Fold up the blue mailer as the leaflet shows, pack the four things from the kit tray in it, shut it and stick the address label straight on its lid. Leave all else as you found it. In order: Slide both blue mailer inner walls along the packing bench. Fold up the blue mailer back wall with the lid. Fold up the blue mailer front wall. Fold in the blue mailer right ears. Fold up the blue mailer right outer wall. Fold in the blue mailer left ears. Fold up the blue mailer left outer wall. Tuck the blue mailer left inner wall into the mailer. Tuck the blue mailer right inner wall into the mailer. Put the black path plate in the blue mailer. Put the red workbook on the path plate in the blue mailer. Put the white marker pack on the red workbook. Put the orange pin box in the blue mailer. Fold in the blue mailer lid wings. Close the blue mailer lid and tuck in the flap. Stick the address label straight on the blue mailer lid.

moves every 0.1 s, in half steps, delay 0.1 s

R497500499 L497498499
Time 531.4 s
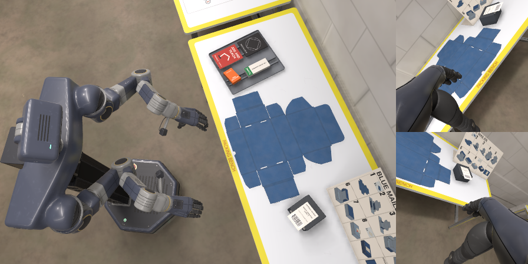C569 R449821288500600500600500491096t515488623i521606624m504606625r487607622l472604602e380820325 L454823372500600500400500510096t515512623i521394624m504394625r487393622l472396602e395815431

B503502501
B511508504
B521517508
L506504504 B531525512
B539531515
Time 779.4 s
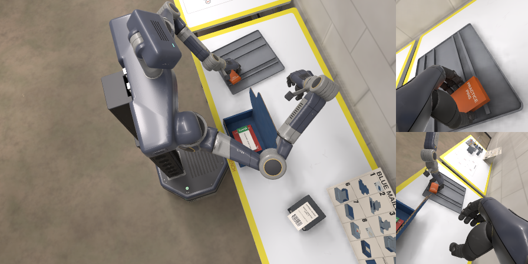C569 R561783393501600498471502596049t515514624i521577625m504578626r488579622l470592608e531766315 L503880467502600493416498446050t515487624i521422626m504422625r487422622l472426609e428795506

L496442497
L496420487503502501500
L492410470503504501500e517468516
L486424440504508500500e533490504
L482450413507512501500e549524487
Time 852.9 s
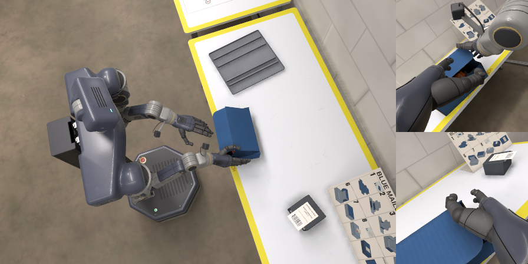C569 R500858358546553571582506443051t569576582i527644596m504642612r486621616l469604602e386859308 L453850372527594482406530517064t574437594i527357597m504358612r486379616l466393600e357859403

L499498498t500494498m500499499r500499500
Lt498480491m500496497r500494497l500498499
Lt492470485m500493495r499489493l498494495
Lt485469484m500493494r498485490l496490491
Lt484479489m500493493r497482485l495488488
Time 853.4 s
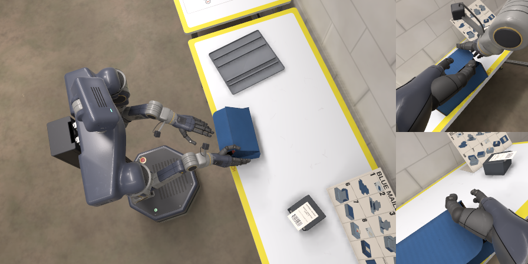C569 R500858357546553571582506443052t569576582i527644596m504642612r486621616l469604602e386859308 L453850372527594482406530517044t571413583i527357597m504352607r485371611l465390598e357859403

Lt489490495l496491491
Lt493496498l497494494
Ll498496496
L502504499t498499500l499497496
L512516501l500500499
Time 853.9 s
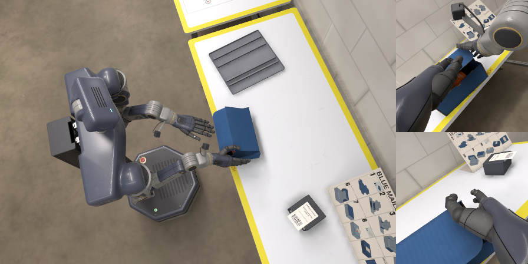C569 R500858357546553572582506443051t569576582i527644596m504642612r486621616l469604602e386859308 L453850372527594482406530517030t556397575i527357597m504346602r483355598l460380588e357859403

L521530505t500499499
L525534506499500498500l499497496
L524534504498500496500
L520536504499500494500
L519538502497500490500l500497496
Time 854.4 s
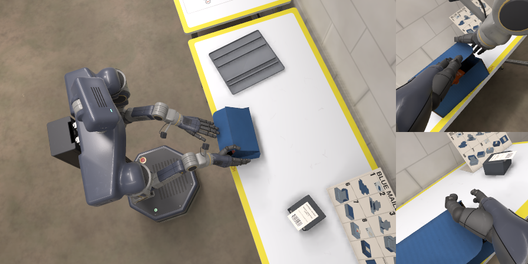C569 R500858357546553572582506443051t569577582i527644596m504642612r486621616l469604602e386859308 L459859373529594481407532517029t556396574i527357597m504346602r483355598l460380589e356859402

L518538500496500488500r500499499l500497496
L516534501497500490500r499500500
L510520502
Lr500501501
Lr499501500
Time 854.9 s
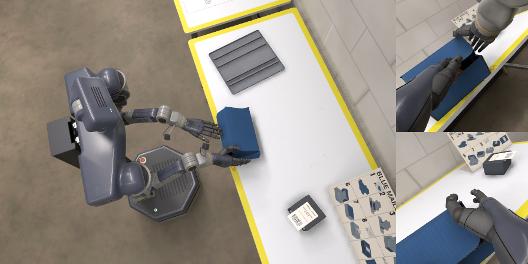C569 R500858357546553571582506443051t569577582i527644596m504642612r486621616l469604602e386859308 L464866374536591479409539516030t556396574i527357597m504346601r483354597l461380588e350857400

L499500498500500500500
hold
Lr500501501
L500500500r500500501
hold
L504506500499500498500r500501501
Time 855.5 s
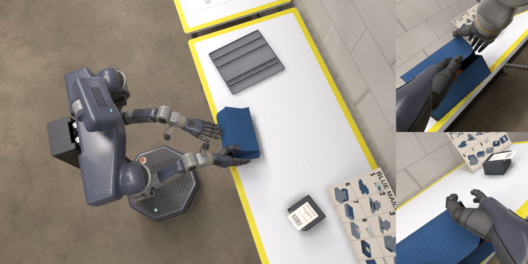C569 R500858357546553571582506443051t568577582i527644596m504642612r486621616l469604602e386859308 L464866374536591479410540516029t556396574i527357597m504346601r482354596l461379588e350856400

R498504501499500498500 L511514499498498496500
R497506504 L513522500499498494500
R496508504499500498500 L513524500499500494500r499502502
R495510507498500496500 L513522500497500495500
R495510507496498497500 L514522502497500495500
